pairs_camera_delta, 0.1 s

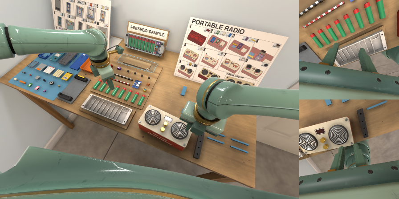R 148 102 484, 0 51 86, 88 41 -24, 23. L -178 -75 631, 0 52 86, 47 75 -45, 50. Base. Camera 637, 0 -53 -85

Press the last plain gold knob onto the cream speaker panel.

R: position x=+20 y=+2 z=-11 rotation rx=-0.4 ry=+0.3 rz=-0.1 | L: position x=+0 y=+0 z=+0
